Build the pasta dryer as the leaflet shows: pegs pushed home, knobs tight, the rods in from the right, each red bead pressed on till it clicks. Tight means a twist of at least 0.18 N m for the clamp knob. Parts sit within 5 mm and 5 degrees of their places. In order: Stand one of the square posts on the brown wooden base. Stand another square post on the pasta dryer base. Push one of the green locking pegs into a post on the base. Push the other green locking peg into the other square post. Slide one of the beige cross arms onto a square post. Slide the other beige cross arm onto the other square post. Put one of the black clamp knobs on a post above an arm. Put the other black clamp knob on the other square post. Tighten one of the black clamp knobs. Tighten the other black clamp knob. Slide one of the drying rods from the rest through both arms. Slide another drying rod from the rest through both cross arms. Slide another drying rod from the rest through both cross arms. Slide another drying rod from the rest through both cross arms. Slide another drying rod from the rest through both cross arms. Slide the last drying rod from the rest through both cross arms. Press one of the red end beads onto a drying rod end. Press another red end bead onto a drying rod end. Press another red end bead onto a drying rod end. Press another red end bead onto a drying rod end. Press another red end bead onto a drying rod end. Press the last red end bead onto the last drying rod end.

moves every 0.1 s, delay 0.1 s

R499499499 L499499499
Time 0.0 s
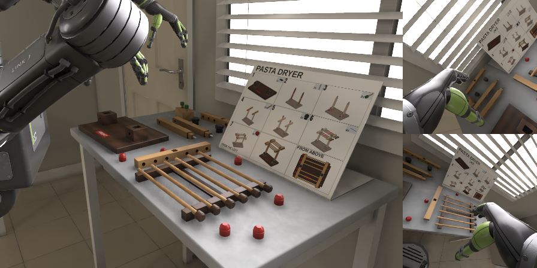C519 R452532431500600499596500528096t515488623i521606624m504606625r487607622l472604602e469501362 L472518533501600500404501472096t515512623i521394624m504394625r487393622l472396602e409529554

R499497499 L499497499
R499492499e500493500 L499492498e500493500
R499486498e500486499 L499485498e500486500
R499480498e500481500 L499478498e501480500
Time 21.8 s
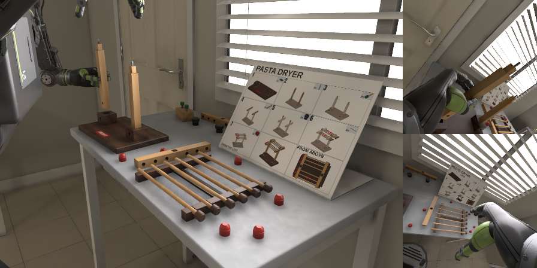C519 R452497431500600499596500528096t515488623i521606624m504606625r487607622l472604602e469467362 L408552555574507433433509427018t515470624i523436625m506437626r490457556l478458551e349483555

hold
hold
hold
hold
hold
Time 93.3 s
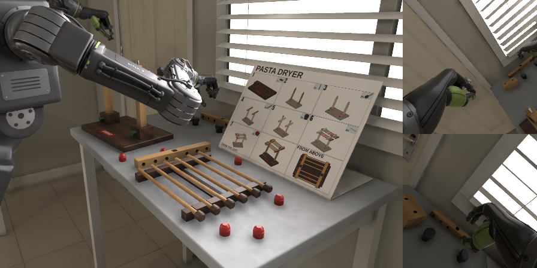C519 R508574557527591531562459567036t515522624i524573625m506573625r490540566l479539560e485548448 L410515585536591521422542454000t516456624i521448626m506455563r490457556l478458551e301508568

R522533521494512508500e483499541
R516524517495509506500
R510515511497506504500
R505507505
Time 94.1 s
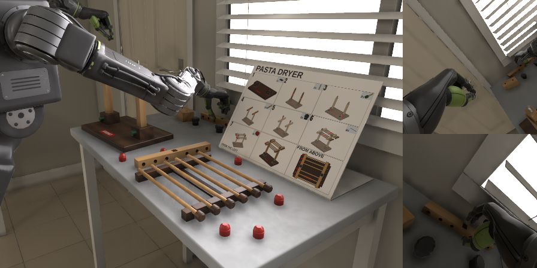C519 R516587565522596519575471560039t515520624i524574626m506574625r490540566l479539560e479547463 L410515586536591521422542454000t516456624i521448626m506455563r490457556l478458551e301508568

hold
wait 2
R504504502 L500499498
R507509505
R506511505
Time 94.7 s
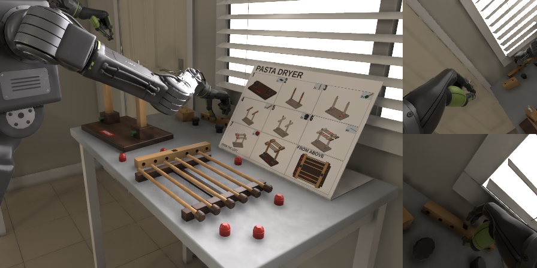C519 R518589566522596519575471560039t515520624i524574626m506574625r490540566l479539560e478547465 L410515585536591521422542454000t516456624i521448626m506455563r490457556l478458551e301508568

R505510503
R506511502
R507511502
Rm500503501
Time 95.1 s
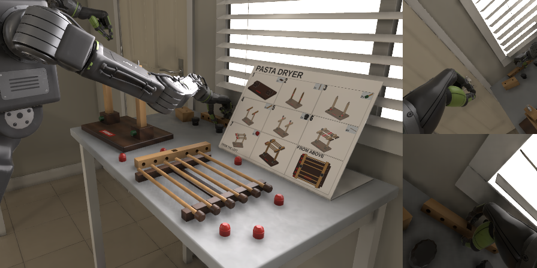C519 R520594568522595520575470559037t515521624i524574626m506572625r490540566l479539560e475547468 L410515586536591521422542454000t516456624i521448626m506455563r490457556l478458551e301508568

R501501499
Rm501504500
hold
Rt501498501
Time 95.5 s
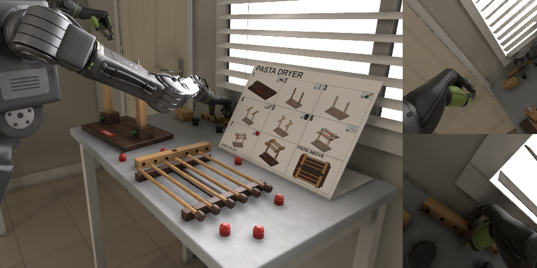C519 R520594568522596520575471559037t515521624i524574626m507573625r490540566l479539560e475547468 L410515585536591521422542454000t516456624i521448626m506455563r490457556l478458551e301508568

Rm500504500
Rt500504501i500493500m500496501 Lt501480491i499519491
Rt500501500i500498500m500499500 Lt501478490i499521490
Rt501510498i499495499m500495499r500500499l500500498 Lt502478490i501522489
Rt501519495i499491498m499490497r500500497
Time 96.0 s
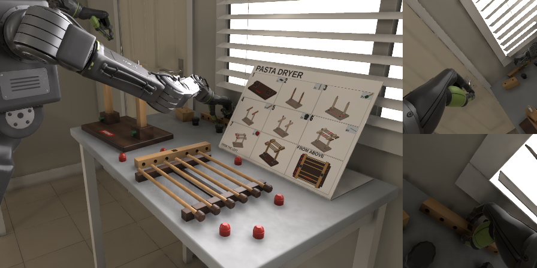C519 R520594568522596519575471560030t515525624i523570625m507570625r490540566l479539559e475547469 L410516586536591521422542454000t514455624i517447626m506455563r490457556l478458551e301508568

Rt502523493i499488497m499488496l501500497
Rr500500497
R499497497t502520494r500500497l501501497
R496490495r500500497 L501498495501502498500
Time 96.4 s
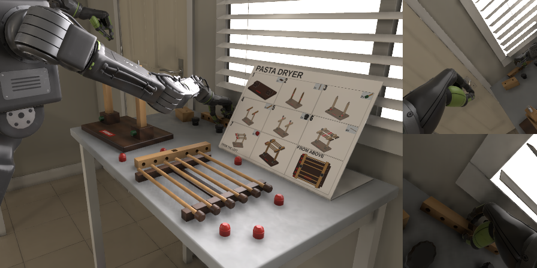C519 R520594568522596519575471560024t515528624i523567625m506567624r490540562l479539556e475547468 L410515586536591521422542454000t514455624i517447625m506455563r490457556l478458551e301508568

R491481493500499500500r500500497l500500498 L502498491502505495500
R483471489501494500500r500500497l500500498 L503498486503509492500
R476463486501489500500e519495474 L504499483504511489500
R471459484501485500500r500501498l500501498e521491472 L505498482505511489500
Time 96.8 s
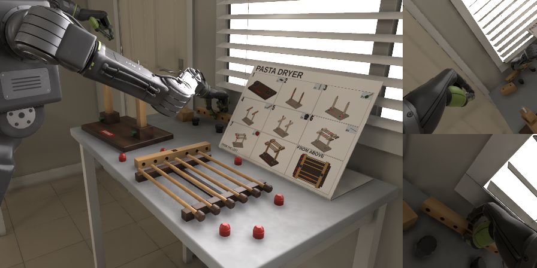C519 R513583564521595522569470565024t515528624i523567625m506567624r491540558l479540553e481547459 L412515581549585520422553466000t514455624i517447625m506455563r490457556l478458551e296510565

R468458485501482501500e519489473 L505498483505511489500
R467459485501480501500e517487476 L504499487503509491500
R467457485501480501500r499501499l500501499e516485478 L502499492502506494500
R466457485502480501500e514484481 L501499495
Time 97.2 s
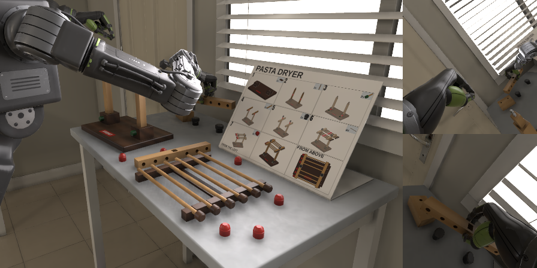C519 R498566558514595528549469582023t515528624i523567625m506567624r490541557l478541552e489542448 L414514576562577517426564479000t514455624i517447625m506455563r490457556l478458551e292511563

R467457485502480501500e512483484
R467457485501481501500m500491497r500502499e511481487
R467457485501481501500e510480490
R466457485502480501500
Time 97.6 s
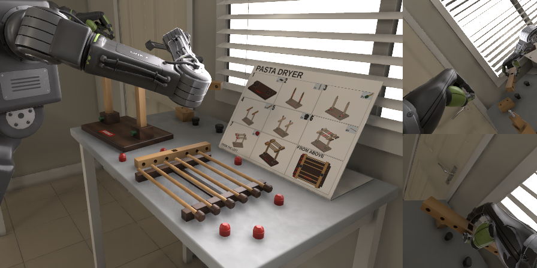C519 R483548552504594533524467591023t515528624i524567625m506567624r490543556l478542551e494534442 L414515575562577517426564479000t514455624i517447625m506455563r490457556l478458551e292511563

R466457483502479501500
R466459479501477500500
R467462474500475500500
R468467469500474500500
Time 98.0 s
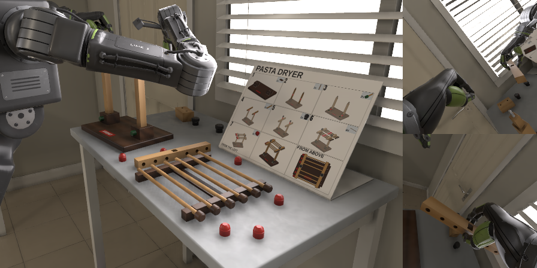C519 R469532543494594534493466594023t515528624i524567625m506567624r490543556l478542551e497527438 L414515575562577517426564479000t514455624i517447625m506455563r490457556l478458551e292511563

R470470465500472499500
R472474461499471498500
R473478460498471498500
R476483462498473499500
